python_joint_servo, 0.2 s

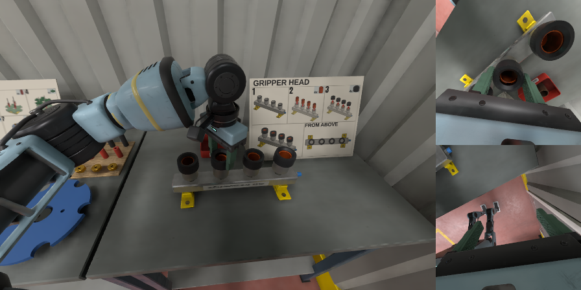R joints 35 116 25 116 -52 104 -145, 331 -397 310, 0 0 -100, 0 -100 0, 110. L joints 117 16 -75 92 90 -105 -147, 495 36 145, 0 0 -100, 68 73 0, 56. Torso joints 389. Base. Head 7 41. Camera 204 11 450, 74 9 -66, 12 -99 0
right.servo_j([0.607, 2.017, 0.431, 2.027, -0.911, 1.813, -2.529])
right.gripper.move(0.110)
left.servo_j([2.050, 0.278, -1.302, 1.610, 1.566, -1.838, -2.564])
left.gripper.move(0.056)
torso.move(0.389)
base.move(0.000, 0.000, 0.000)
head.move(0.120, 0.722)

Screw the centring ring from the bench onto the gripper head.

right.servo_j([0.607, 2.016, 0.430, 2.026, -0.912, 1.813, -2.530])
left.servo_j([2.050, 0.278, -1.302, 1.609, 1.566, -1.838, -2.562])
left.gripper.move(0.046)
head.move(0.118, 0.724)
